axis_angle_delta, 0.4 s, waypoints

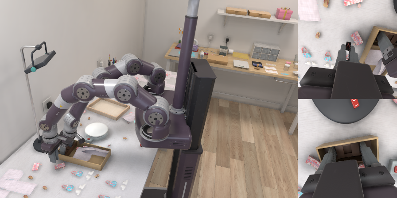R 533 -3 23, 25 -7 -97, -27 -96 0, 66. L 540 147 92, 0 0 -100, -27 -96 0, 11. Base. Camera 139 1024 986, -4 -86 -51, -100 0 7

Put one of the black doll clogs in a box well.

right position: 0.0 0.0 0.3; rotation: 0.20 -0.12 0.97 0.7; gripper: 6.6
left position: 0.0 0.0 0.0; rotation: 0.09 -0.14 0.99 0.4; gripper: 0.8
base: 0.1 0.0 0.1
